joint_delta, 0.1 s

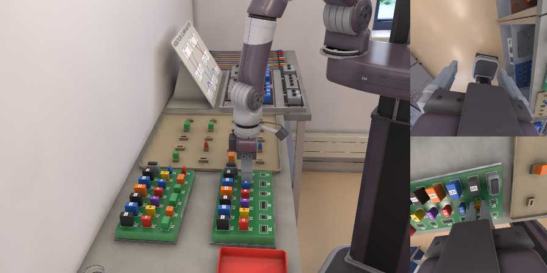R joints 15 46 30 91 0 14 46, 424 -288 54, 0 0 -100, -87 -49 0, 12. L joints 1 37 23 77 0 43 -1, 523 195 194, 0 0 -100, 0 -100 0, 94. Torso joints 831. Base. Camera 1205 176 644, -70 -54 -46, -59 81 -4

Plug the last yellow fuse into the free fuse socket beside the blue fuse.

R500523502483501493499488 L499504498496500503501500 B500500500
